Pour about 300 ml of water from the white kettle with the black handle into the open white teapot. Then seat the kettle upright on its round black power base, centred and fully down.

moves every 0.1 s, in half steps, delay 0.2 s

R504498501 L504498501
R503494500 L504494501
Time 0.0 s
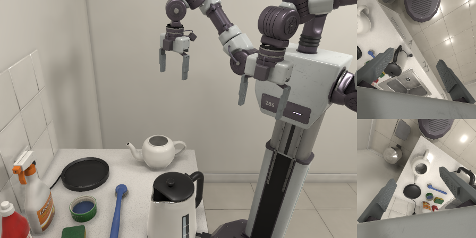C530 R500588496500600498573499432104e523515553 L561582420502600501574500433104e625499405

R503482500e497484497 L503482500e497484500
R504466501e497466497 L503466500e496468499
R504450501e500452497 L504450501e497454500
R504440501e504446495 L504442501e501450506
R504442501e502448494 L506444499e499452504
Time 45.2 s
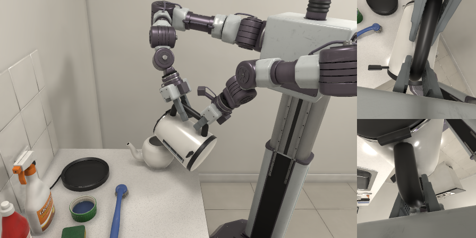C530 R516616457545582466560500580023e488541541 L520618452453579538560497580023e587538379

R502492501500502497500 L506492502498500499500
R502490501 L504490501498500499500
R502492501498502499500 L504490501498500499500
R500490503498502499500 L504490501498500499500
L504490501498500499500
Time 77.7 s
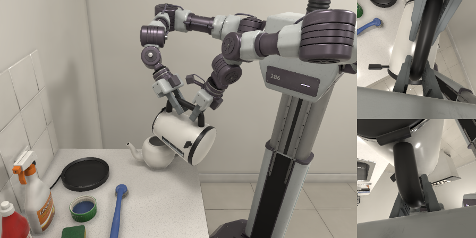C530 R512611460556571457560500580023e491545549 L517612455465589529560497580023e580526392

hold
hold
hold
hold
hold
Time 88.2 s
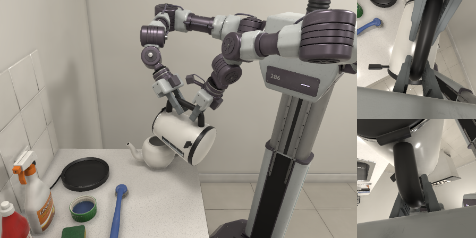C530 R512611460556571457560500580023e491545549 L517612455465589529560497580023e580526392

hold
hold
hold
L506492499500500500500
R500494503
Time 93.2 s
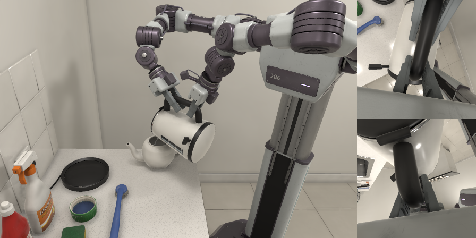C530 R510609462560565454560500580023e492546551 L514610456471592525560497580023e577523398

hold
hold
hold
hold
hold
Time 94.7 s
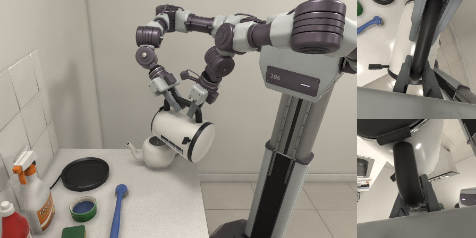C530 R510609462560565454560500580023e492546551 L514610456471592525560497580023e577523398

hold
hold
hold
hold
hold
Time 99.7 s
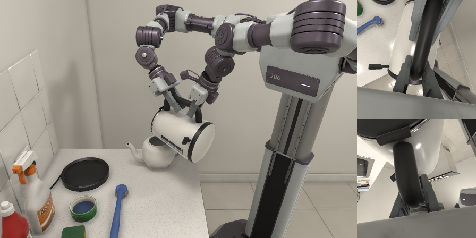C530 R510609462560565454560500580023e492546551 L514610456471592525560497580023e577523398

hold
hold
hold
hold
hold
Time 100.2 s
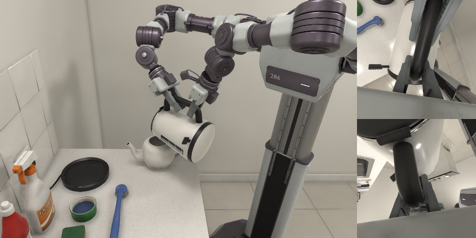C530 R510609462560565454560500580023e492546551 L514610456471592525560497580023e577523398

hold
hold
hold
hold
hold
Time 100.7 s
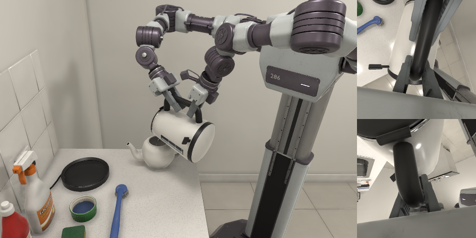C530 R510609462560565454560500580023e492546551 L514610456471592525560497580023e577523398

hold
hold
hold
hold
hold
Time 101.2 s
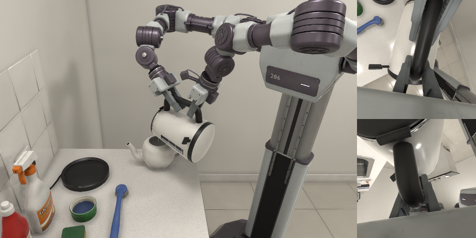C530 R510609462560565454560500580023e492546551 L514610456471592525560497580023e577523398

hold
hold
hold
hold
hold
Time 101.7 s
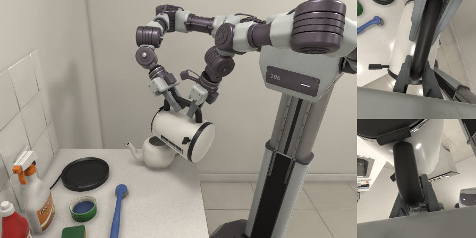C530 R510609462560565454560500580023e492546551 L514610456471592525560497580023e577523398

hold
hold
hold
hold
hold
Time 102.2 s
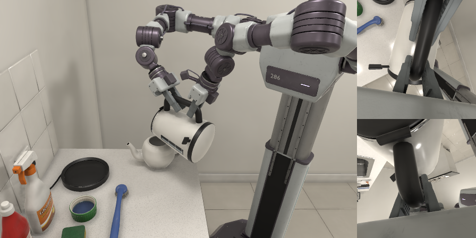C530 R510609462560565454560500580023e492546551 L514610456471592525560497580023e577523398

hold
hold
hold
hold
hold
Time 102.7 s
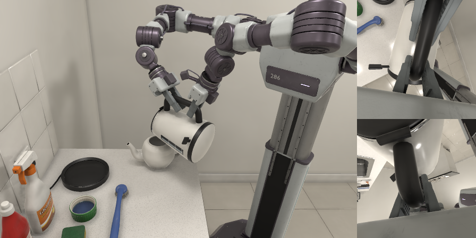C530 R510609462560565454560500580023e492546551 L514610456471592525560497580023e577523398

hold
hold
hold
hold
hold
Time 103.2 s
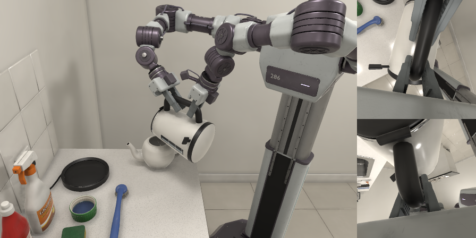C530 R510609462560565454560500580023e492546551 L514610456471592525560497580023e577523398

hold
hold
hold
hold
hold
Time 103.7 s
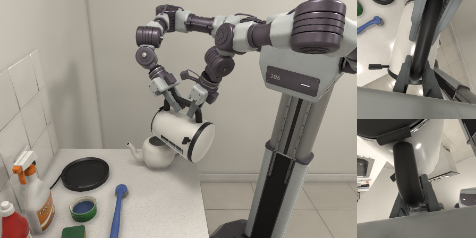C530 R510609462560565454560500580023e492546551 L514610456471592525560497580023e577523398

hold
hold
hold
hold
hold
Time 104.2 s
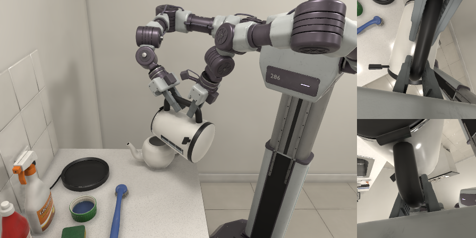C530 R510609462560565454560500580023e492546551 L514610456471592525560497580023e577523398

hold
hold
hold
hold
hold
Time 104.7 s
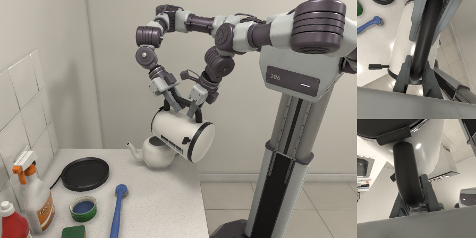C530 R510609462560565454560500580023e492546551 L514610456471592525560497580023e577523398

hold
hold
hold
hold
hold
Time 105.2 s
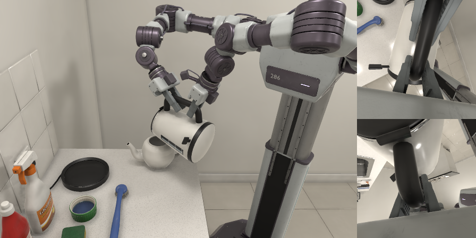C530 R510609462560565454560500580023e492546551 L514610456471592525560497580023e577523398

hold
R503496503498502499500 L506492499498500499500
hold
R502496501500500497500
R502496501 L506492499
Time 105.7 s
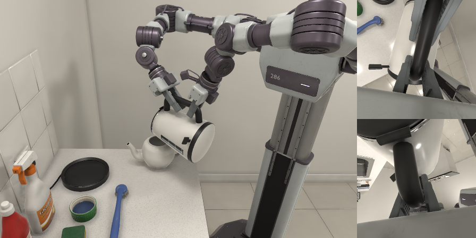C530 R510609462560565454560500580023e492546551 L514610456471592525560497580023e577523398

L506490499498500499500
R504496501498502499500
L507490501498500499500
R505496504
R503496503500500497500 L507490501498500499500
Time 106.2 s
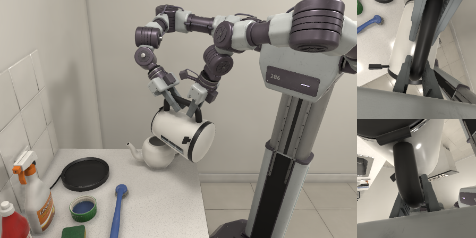C530 R510609461561564454560500580023e492546551 L514610456472593524560497580023e576522400

hold
hold
R502498501500502500500 L506492499
hold
hold
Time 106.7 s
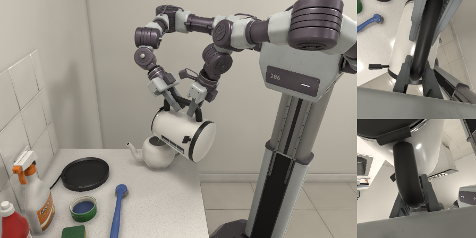C530 R510609462562562453560500580023e492546551 L514609456474594523560497580023e576521400

hold
L506492499
hold
hold
hold
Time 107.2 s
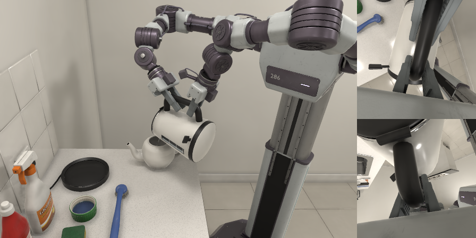C530 R510609462562562453560500580023e492546552 L514609456474594523560497580023e576521401

hold
hold
hold
hold
hold
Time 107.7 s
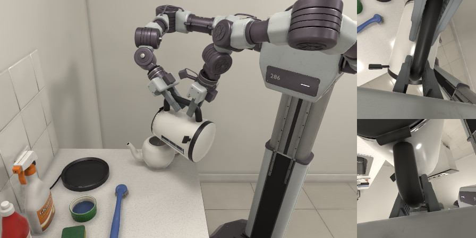C530 R510609462562562453561500580023e492546552 L514609456474594523560497580023e576521401

hold
hold
hold
hold
hold
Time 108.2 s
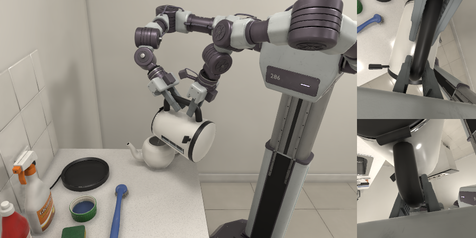C530 R510609462562562453561500580023e492546552 L514609456474594523560497580023e576521401

hold
hold
hold
hold
hold
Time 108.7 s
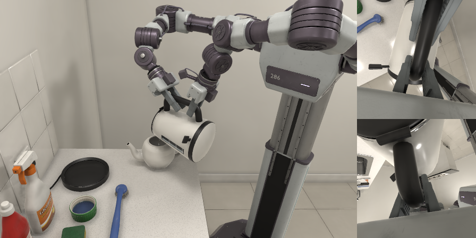C530 R510609462562562453561500580023e492546552 L514609456474594523560497580023e576521401

hold
hold
hold
hold
hold
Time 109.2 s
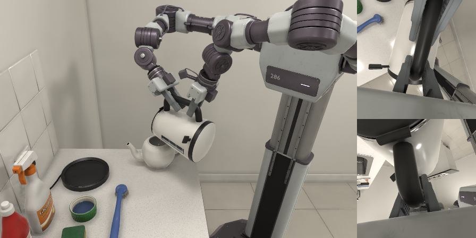C530 R510609462562562453561500580023e492546552 L514609456474594523560497580023e576521401

hold
hold
hold
hold
hold
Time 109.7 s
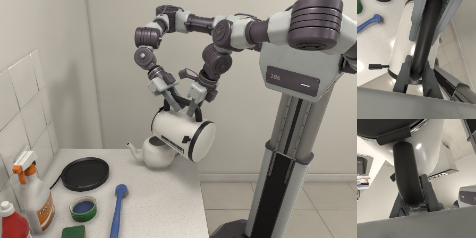C530 R510609462562562453561500580023e492546552 L514609456474594523560497580023e576521401

hold
hold
hold
hold
hold
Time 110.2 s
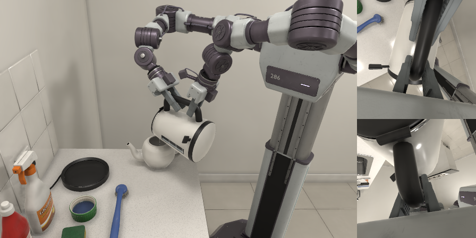C530 R510609462562562453561500580023e492546552 L514609456474594523560497580023e576521401

hold
hold
hold
hold
hold
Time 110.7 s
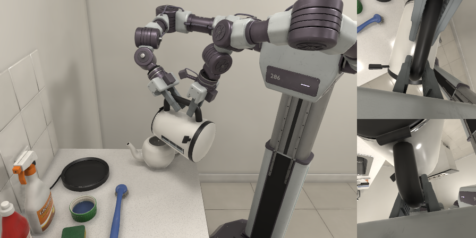C530 R510609462562562453561500580023e492546552 L514609456474594523560497580023e576521401

hold
hold
hold
hold
hold
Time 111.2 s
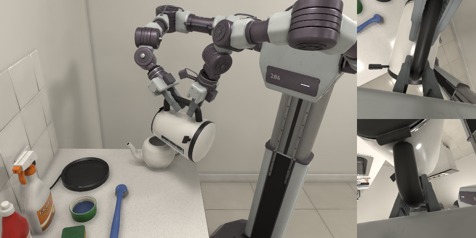C530 R510609462562562453561500580023e492546552 L514609456474594523560497580023e576521401

hold
hold
hold
hold
hold
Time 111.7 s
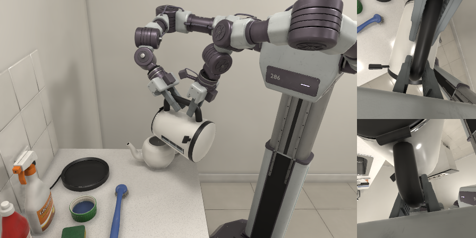C530 R510609462562562453561500580023e492546552 L514609456474594523560497580023e576521401

hold
hold
hold
hold
hold
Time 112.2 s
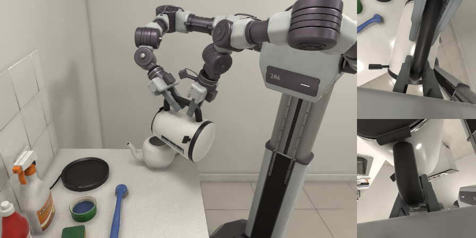C530 R510609462562562453561500580023e492546552 L514609456474594523560497580023e576521401

hold
hold
hold
hold
hold
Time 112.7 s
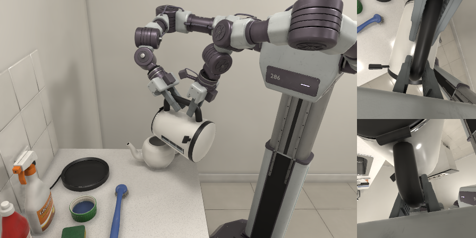C530 R510609462562562453561500580023e492546552 L514609456474594523560497580023e576521401

hold
hold
hold
hold
hold
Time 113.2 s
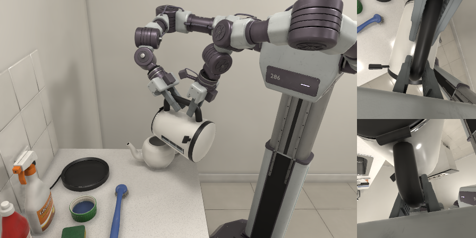C530 R510609462562562453561500580023e492546552 L514609456474594523560497580023e576521401

hold
hold
hold
hold
hold
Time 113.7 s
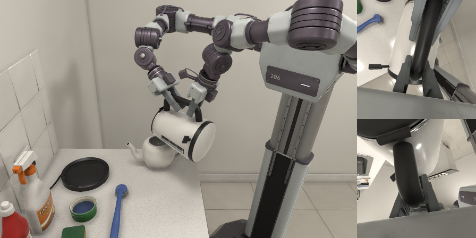C530 R510609462562562453561500580023e492546552 L514609456474594523560497580023e576521401

hold
hold
hold
hold
hold
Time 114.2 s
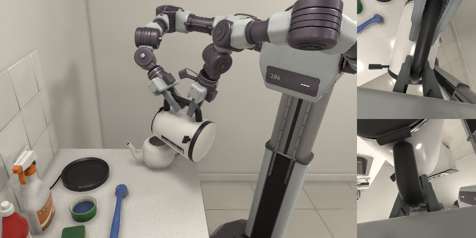C530 R510609462562562453561500580023e492546552 L514609456474594523560497580023e576521401

hold
hold
hold
hold
hold
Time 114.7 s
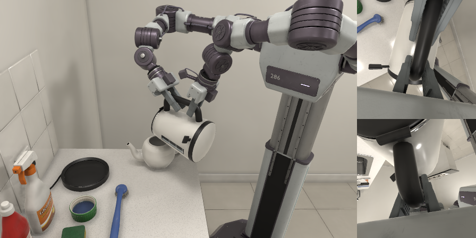C530 R510609462562562453561500580023e492546552 L514609456474594523560497580023e576521401

hold
hold
hold
hold
hold
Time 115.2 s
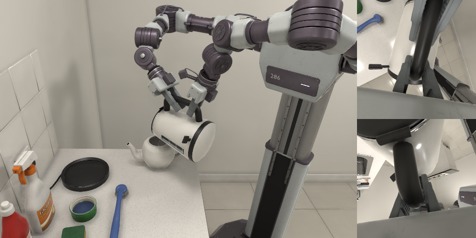C530 R510609462562562453561500580023e492546552 L514609456474594523560497580023e576521401

hold
hold
hold
hold
hold
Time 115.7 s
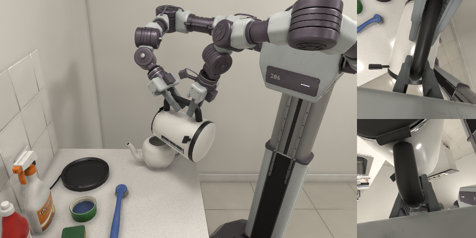C530 R510609462562562453561500580023e492546552 L514609456474594523560497580023e576521401

hold
hold
hold
hold
hold
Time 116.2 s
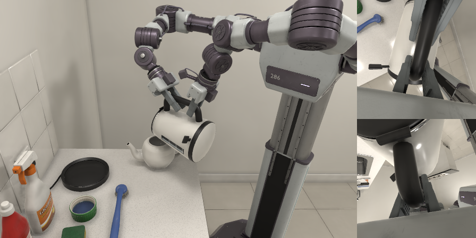C530 R510609462562562453561500580023e492546552 L514609456474594523560497580023e576521401

hold
hold
hold
hold
hold
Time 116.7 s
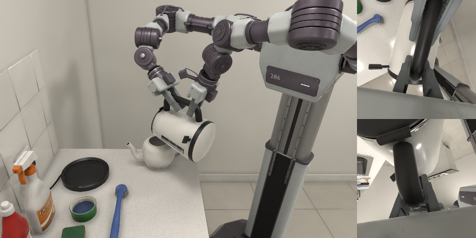C530 R510609462562562453561500580023e492546552 L514609456474594523560497580023e576521401

hold
hold
hold
hold
hold
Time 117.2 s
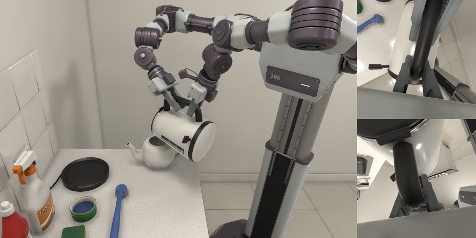C530 R510609462562562453561500580023e492546552 L514609456474594523560497580023e576521401

hold
hold
hold
hold
hold
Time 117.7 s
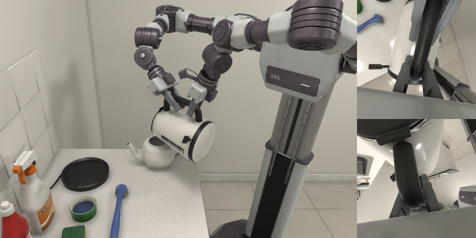C530 R510609462562562453561500580023e492546552 L514609456474594523560497580023e576521401

hold
hold
hold
hold
hold
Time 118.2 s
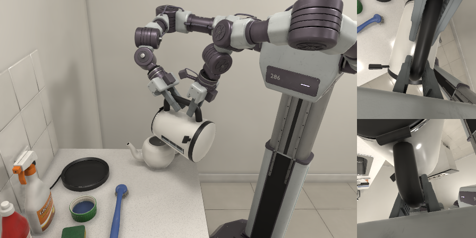C530 R510609462562562453561500580023e492546552 L514609456474594523560497580023e576521401

hold
hold
hold
hold
hold
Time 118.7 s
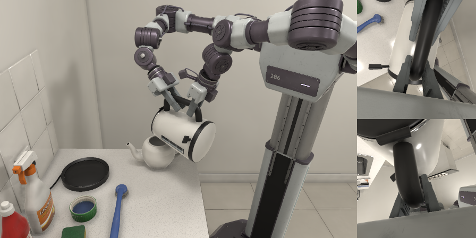C530 R510609462562562453561500580023e492546552 L514609456474594523560497580023e576521401

hold
hold
hold
hold
hold
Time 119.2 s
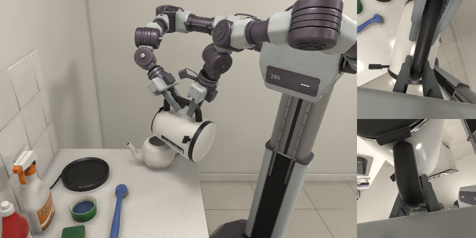C530 R510609462562562453561500580023e492546552 L514609456474594523560497580023e576521401

hold
hold
hold
hold
hold
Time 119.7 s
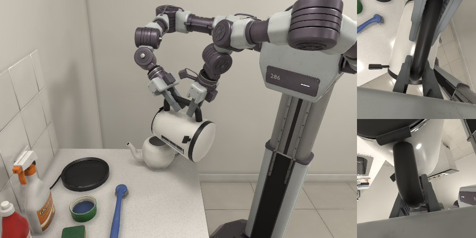C530 R510609462562562453561500580023e492546552 L514609456474594523560497580023e576521401

hold
R504498501
R504498501502500501500 L507492498
R506500499503500503500 L510494498502500504500
R508502499503500505500 L510496498503500505500
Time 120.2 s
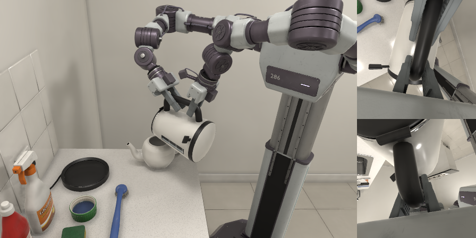C530 R510609462562562453561500580023e492546552 L514609456474594523560497580023e576521401

R510504498505502507500 L513500497505500507500
R510504498506502508500 L514500496506500508500
R511506496508500509500 L514502496508500509500
R509508495508500509500 L513504493508500509500
R511508496510502510500 L513506493507500511500
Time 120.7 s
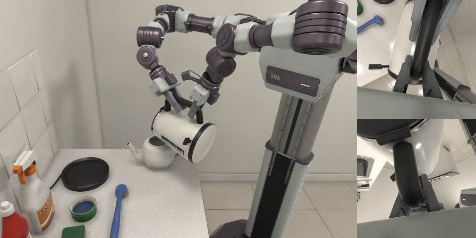C530 R511610461560566455560500580023e492546551 L515610455470592526560498580023e578523396

R511510496508502512500 L516508493508500512500
R514510496510502513500 L516508493510500513500
R515510494510500513500 L518510491510500513500
R513510493510500513500 L519510490510500513500
R513510493510500513500e490484471 L519510490510500513500
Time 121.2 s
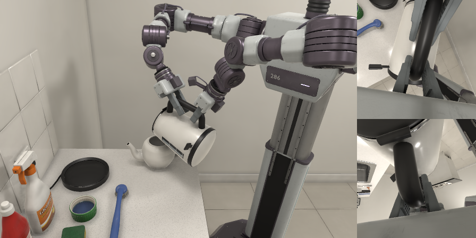C530 R513612459554573459561500579023e491544547 L517613454463588531560498580023e581529388

R515510494510500513500e490484471 L518512491511500512500
R514508496510500513500e490486471 L518510491511500512500
R515510494510500513500e489486466 L519512492511500512500
R515510494510500513500 L516512493510500513500
R515510494510500513500 L516514493510500513500
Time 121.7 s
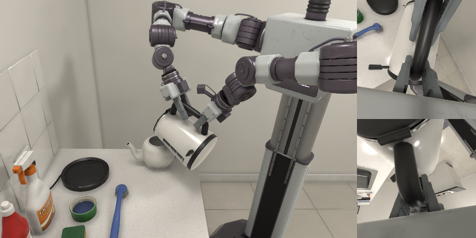C530 R516615457545583466561500579023e488541541 L520617451453579538561498579023e588538379

R513508493510500513500 L516514493510500513500
R513510493510500513500 L516514493511500512500
R513510493510500513500 L516514493511500512500e537544471
R513510493510500513500 L516514493511500512500
R513508493510500513500 L516512493510500513500
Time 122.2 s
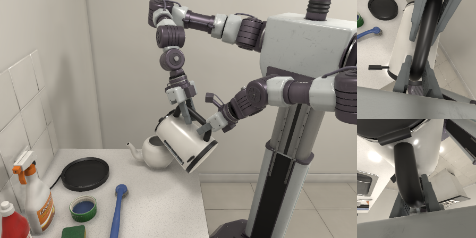C530 R519618455537589472561500579023e486538532 L523621450446572544561498579023e596550371

R515508494510500513500 L516512493511500512500
R515504491509500515500 L516510490510500513500
R513504490509500515500 L516508490510500513500
R514502489509500515500 L516508490511498512500
R513502487510500513500 L514508489511500512500
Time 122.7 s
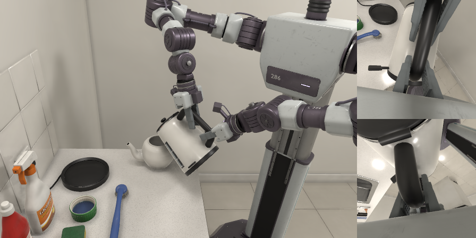C530 R522622453527594479561500579023e485535519 L526625447439562550562498579023e605561365

R511502486511500514500 L512510489511500512500
R511502486510500513500 L512510489511500512500
R513502487510500513500 L513512490511500512500
R513504487509500515500 L510514490510500513500
R513506487509500515500 L510516490510500513500
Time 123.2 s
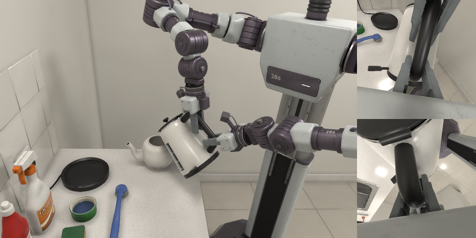C530 R524624449516598488561499579023e485532504 L528628444432549555562498579023e616573362

R511508486509500515500 L509518489510498510500
R511508486510500513500e520494431 L509518489510498510500
R511508486510500513500e523496431 L506518489510500510500
R510508485510500513500e526496431 L504518488508500512500
R510510485510500513500e526498433 L504518488508500512500
